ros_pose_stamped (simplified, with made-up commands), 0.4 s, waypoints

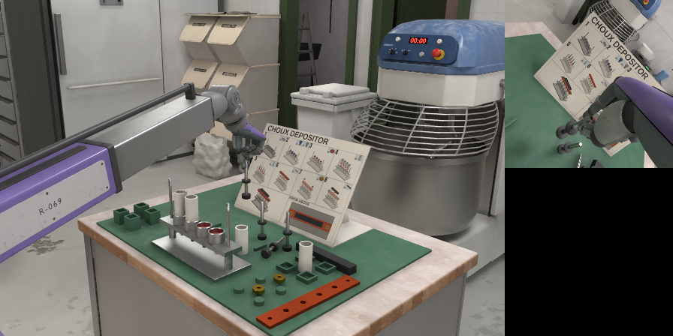R 900 260 1127, -1 0 -100, 98 19 -1, 0, tips 15 41 122, 17 61 122, 7 33 71, -8 29 64, -17 31 56. Base. Camera -36 -784 1550, 65 70 -30, 74 -68 0
pose: {position: {x: 0.8996, y: 0.2598, z: 1.1273}, orientation: {x: -0.637, y: -0.771, z: 0.002, w: 0.004}}
gripper: {position: 0.0000}
thumb: {thumb_x: 0.0153, thumb_y: 0.0413, thumb_z: 0.1223}
index: {index_x: 0.0166, index_y: 0.0611, index_z: 0.1221}
middle: {middle_x: 0.0070, middle_y: 0.0331, middle_z: 0.0712}
ring: {ring_x: -0.0079, ring_y: 0.0290, ring_z: 0.0641}
little: {little_x: -0.0171, little_y: 0.0312, little_z: 0.0565}
base: {forward: 0.0000, left: 0.0000, turn_left: 0.000}

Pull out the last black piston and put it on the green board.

pose: {position: {x: 0.9110, y: 0.2549, z: 1.0434}, orientation: {x: -0.633, y: -0.774, z: -0.001, w: -0.001}}
gripper: {position: 0.0003}
thumb: {thumb_x: 0.0170, thumb_y: 0.0547, thumb_z: 0.1173}
index: {index_x: 0.0176, index_y: 0.0528, index_z: 0.1203}
middle: {middle_x: 0.0072, middle_y: 0.0331, middle_z: 0.0708}
ring: {ring_x: -0.0080, ring_y: 0.0291, ring_z: 0.0635}
little: {little_x: -0.0164, little_y: 0.0310, little_z: 0.0575}
base: {forward: 0.0000, left: -0.0002, turn_left: 0.000}
